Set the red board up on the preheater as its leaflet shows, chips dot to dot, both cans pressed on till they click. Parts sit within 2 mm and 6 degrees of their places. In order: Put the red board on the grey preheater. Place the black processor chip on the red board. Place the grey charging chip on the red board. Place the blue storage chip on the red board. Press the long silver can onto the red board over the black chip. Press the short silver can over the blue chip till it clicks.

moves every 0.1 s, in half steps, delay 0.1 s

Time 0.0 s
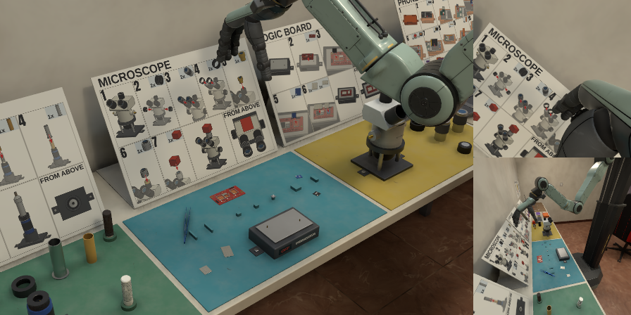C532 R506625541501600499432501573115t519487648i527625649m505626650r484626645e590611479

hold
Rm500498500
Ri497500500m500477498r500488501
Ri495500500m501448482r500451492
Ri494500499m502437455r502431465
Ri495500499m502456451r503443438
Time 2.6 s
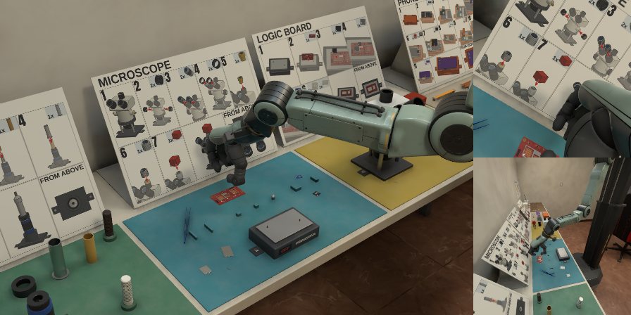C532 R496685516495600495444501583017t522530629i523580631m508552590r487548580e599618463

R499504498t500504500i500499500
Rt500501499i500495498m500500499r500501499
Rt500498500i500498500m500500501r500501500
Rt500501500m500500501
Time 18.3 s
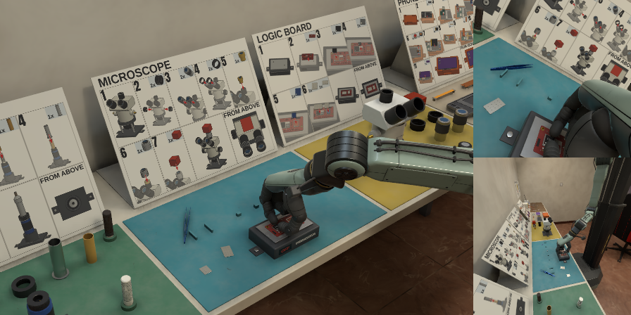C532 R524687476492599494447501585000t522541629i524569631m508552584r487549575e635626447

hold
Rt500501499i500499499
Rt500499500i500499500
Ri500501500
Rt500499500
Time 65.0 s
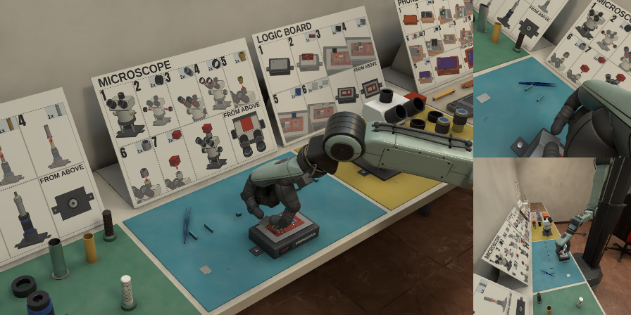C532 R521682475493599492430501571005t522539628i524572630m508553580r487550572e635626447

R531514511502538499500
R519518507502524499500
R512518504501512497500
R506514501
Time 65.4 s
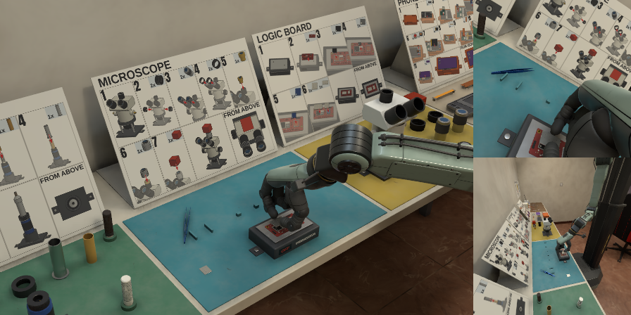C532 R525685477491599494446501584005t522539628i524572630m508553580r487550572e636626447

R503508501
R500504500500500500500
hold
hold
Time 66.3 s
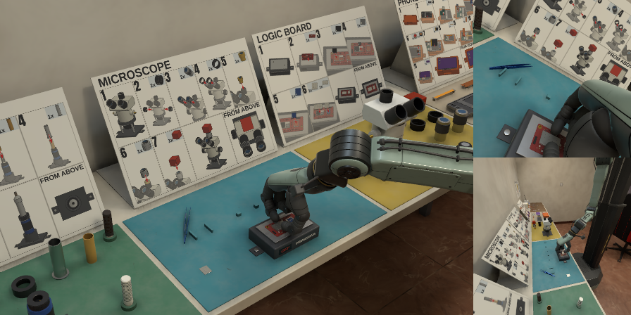C532 R525687477492599494446501584005t522539628i524572630m508553580r487550572e636626447

hold
Rt500501500i500499500
Rt500499500i500499500
R500498500i500501500
R500492500t500499500
R504488500t500502500i500498500m500499509r500498508
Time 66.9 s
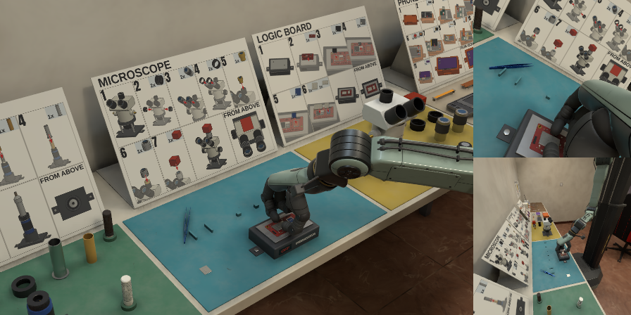C532 R525687477492599494446501584005t522538628i524573630m508553580r487550572e636626447

R513488499t501505499i501495499m500499507r500498505
R518488498t500503500i500498500m500500507r500499506
R516492499t500504501i500496501
R512494500i500496501
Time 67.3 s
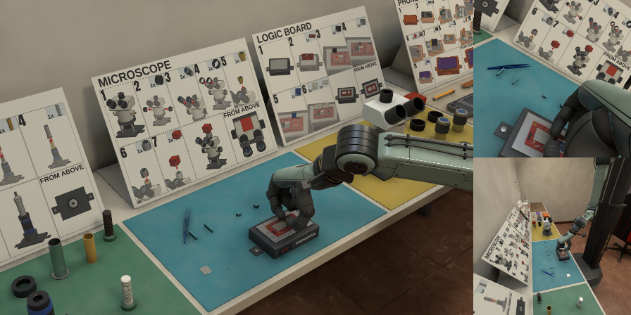C532 R528684477492599494446501584000t522542628i524570630m508552588r487548578e639626446

R507498500t500503500i501495500
Rt500504500i501495500
Rt500504500
Rt500504500i500498500
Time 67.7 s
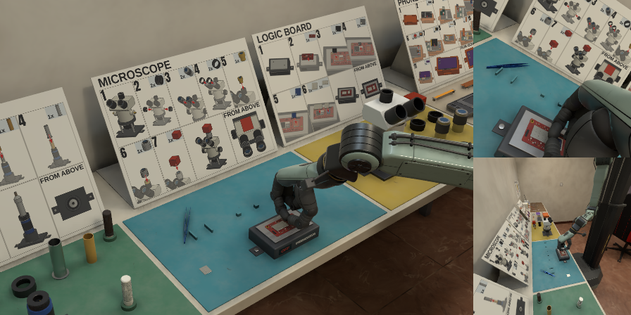C532 R530684477492599494446501584000t522547629i525563631m508552589r487548580e641626446

Rt500501500
Rt500502499i500497498m500500499r500500499
R496502498t501504498i501495497m500500497r500500497
R490508492t501505497i502493496m500500496r500500496
R487510491t501505497i501494497m500500496r500500496
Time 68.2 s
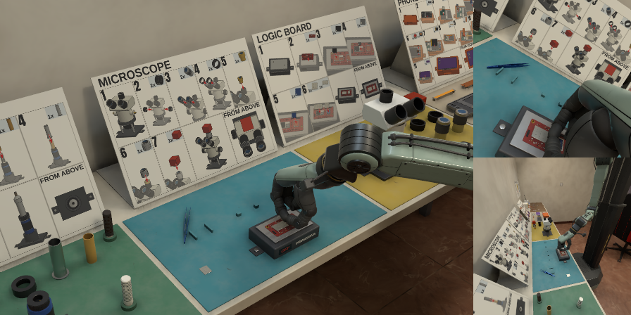C532 R529684476492599494446501584000t522548629i525562631m508553587r487548577e640626446

R489512493m500500496r500500497
R492512495m500500496r500500497
R496510498m500500496r500500497
R500508500m500500496r500501497
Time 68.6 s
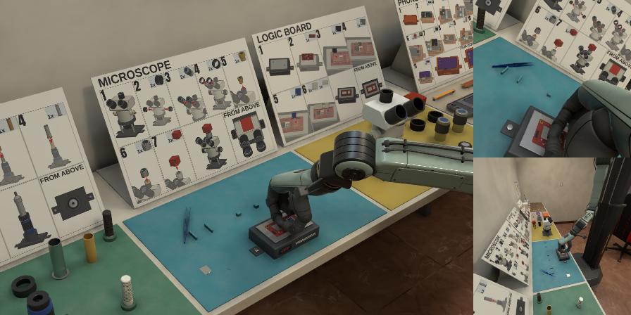C532 R527687475492599494446501584000t522547628i525562631m508553581r487548572e638626447

Rm500500496r500501497
Rm500500497r500501497
R501496502m500501498
R504490502m500501498r499501498
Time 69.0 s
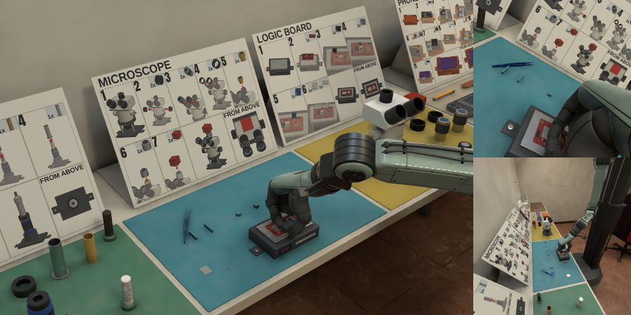C532 R527687475492599494446501584000t522547628i525562631m508553577r487550569e638626447

R505486504r499502499
R509488506
R513488509
R511492507
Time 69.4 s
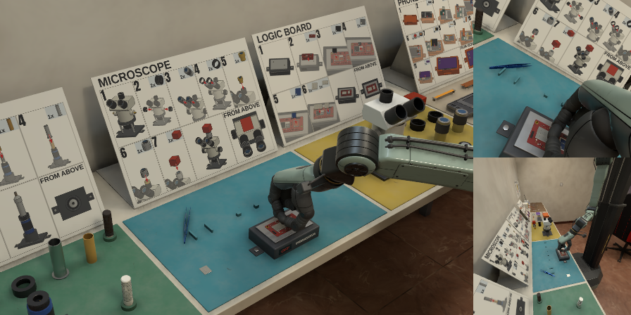C532 R528684476492599494446501584000t522547628i525562631m508554576r486552568e639626446

R507496503
R503498501
hold
hold
R478490488i501495497
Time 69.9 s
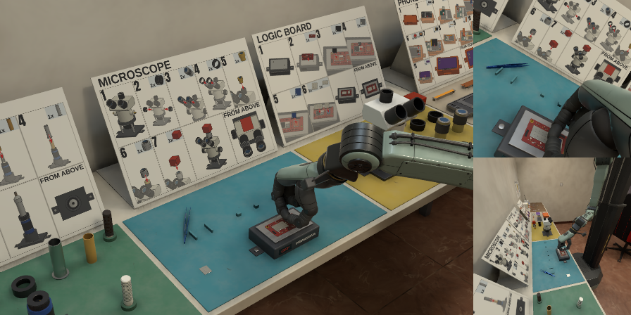C532 R530683477492599494446501584000t522547628i525562631m508554576r486552568e641626446

R452482473500502500500t500501498i500500498m500500502r500499502
R431488461t500494500i499508499m500499509r500499506
R417502450t500489502i498513500m500500509r501496509
R410510447t500490501i498512501m499499510r501497508
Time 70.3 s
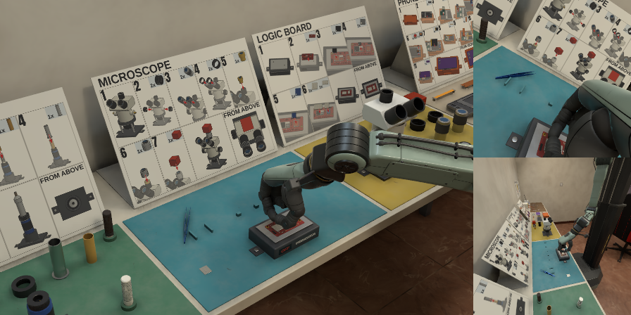C532 R518681470492599494447501585000t522544628i525567629m508553582r486550572e627626447

R411510447r500499506
R413508448
R418510452m500500501
R436516462
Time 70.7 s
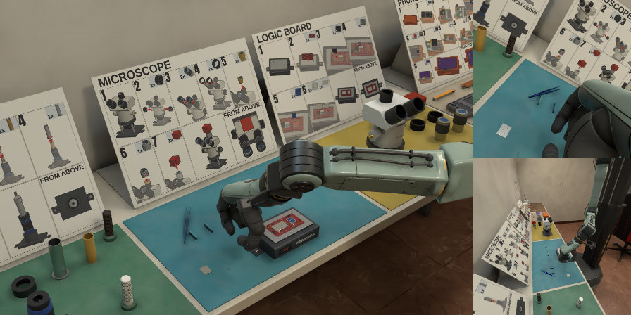C532 R501683461492600494447501585008t522537628i523576631m508552589r486548579e612624446

R457522473
R477516486498502501500
R491506496
hold
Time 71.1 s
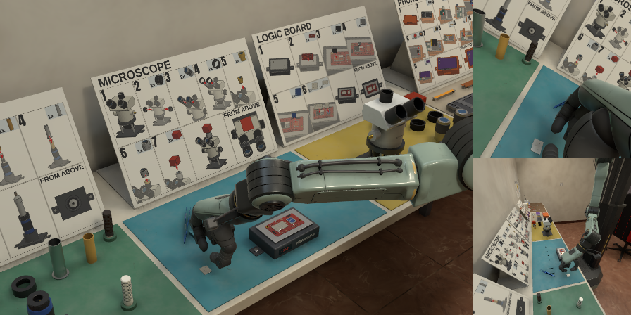C532 R489687454492599494448501585009t522536628i523576631m508552589r486548580e600620444

hold
hold
hold
R499514498
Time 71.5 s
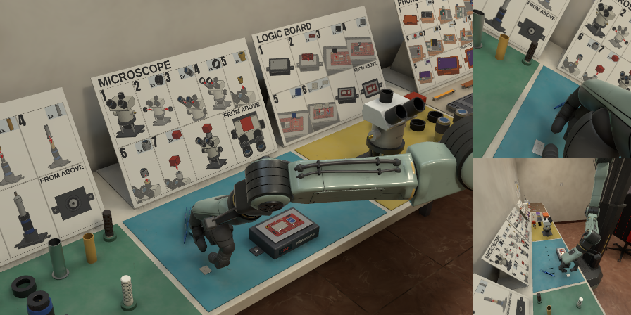C532 R489688454492599493448501585009t522536628i523576631m508552589r486548580e600620444

R496528498
R496530498
R498524497
R499518498501498502500
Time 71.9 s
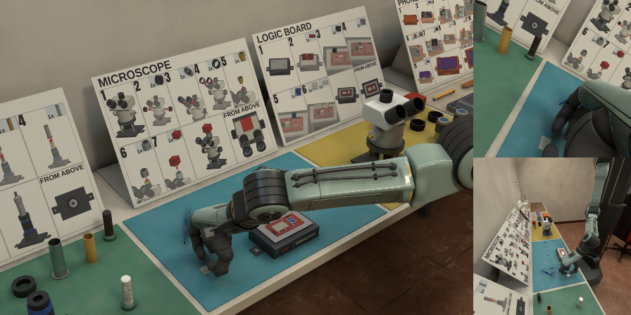C532 R489694454492599493448502585009t522536628i523576631m508552589r486548580e598619444

R500514500
R500512500
R498510501
R500506500
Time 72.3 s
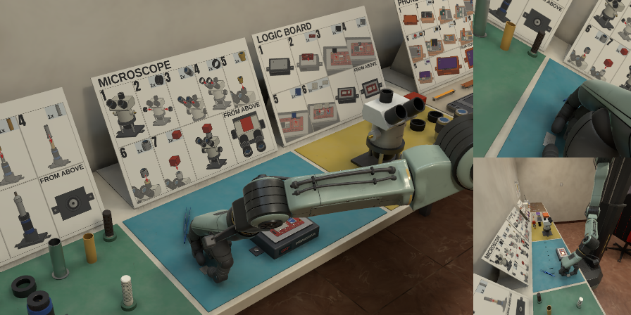C532 R489696454491599494447501585009t522536628i524576630m508552589r486548580e597619444

hold
hold
Rt500501500i500499500
Rt500505500i500495500
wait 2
Rt500498500i500499500
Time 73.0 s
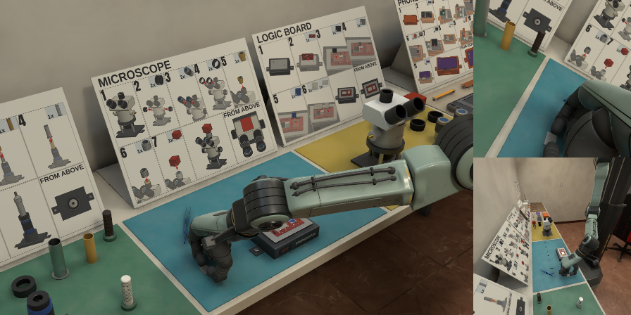C532 R488696454491599494447500585004t522539629i524574631m508552589r486548580e598619444

Rt500500499i500497499m500500498r500500498
Rm500500496r500500496
Rt500502499
R502498499m500500496r500500496
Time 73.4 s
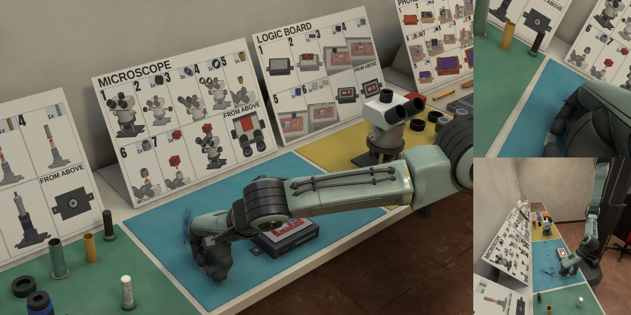C532 R488696454491599494447500585005t522539628i524573630m508552587r486548578e597619444

R502494499i501497499m500500496r500500497
R500488500r500501497
R500482500m500501497r500501498
R500478500
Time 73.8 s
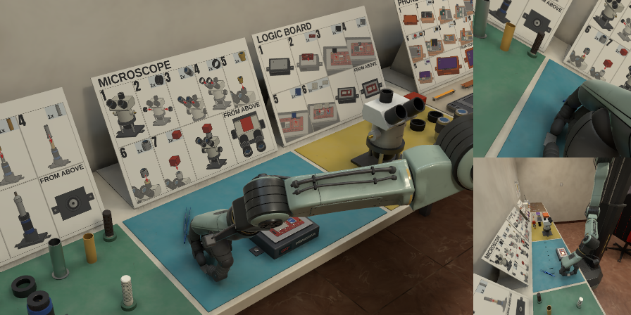C532 R489695454491599494447501585005t522539628i524573631m508552582r486549573e598619444

R500478500
R500486500t501503499i500497499r500501499
hold
hold
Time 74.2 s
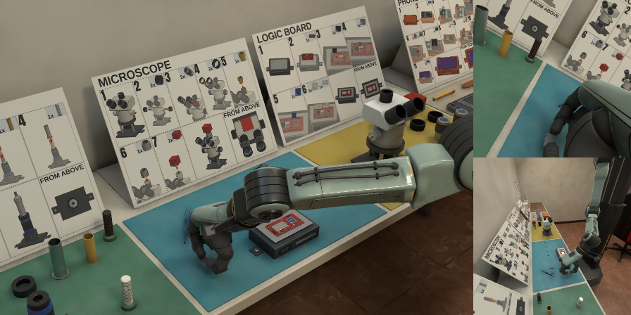C532 R489691454491599494447501585005t522538628i524573631m508553580r486550572e599620444

R518484514
R542470530
R565470544
R580474552500498500500
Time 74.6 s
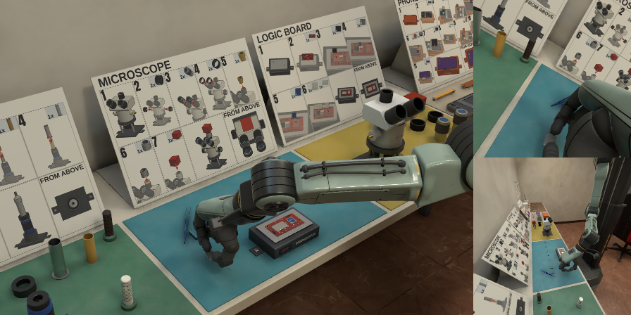C532 R495687458491599494447501585005t523538628i524572631m508553580r486550571e608623446

R585480557
R585484557501498497500
R584492558501496497500
R584500558
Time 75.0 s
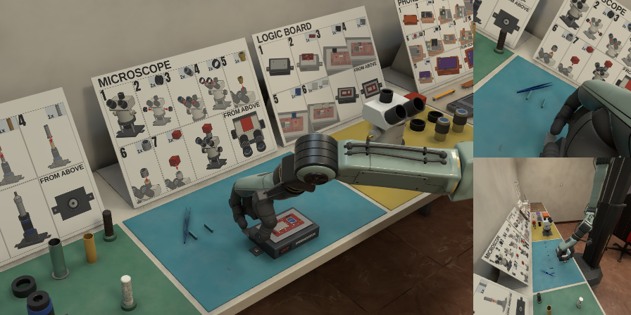C532 R513682470492599493445501584005t523538628i524572631m508553580r486550571e628626448

R578506553500498500500
R566512546
R545518531
R524520516
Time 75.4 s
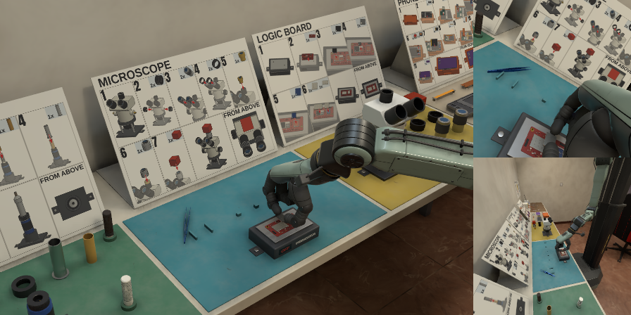C532 R529684481492599493444501583005t523538628i524572631m508553580r486550571e641626446

R510514508
R503506505
hold
hold
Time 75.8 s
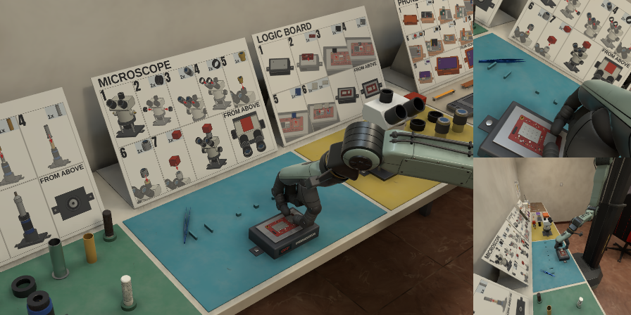C532 R532686482492599493444501583005t523538628i524572631m508553580r486550571e642626445

R502500499
hold
hold
hold
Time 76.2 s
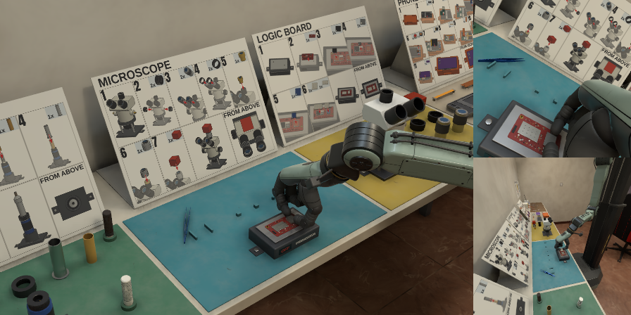C532 R532686482492599493444501583005t523538628i524572631m508553580r486550571e642626445

R498502501
hold
hold
R500502500
hold
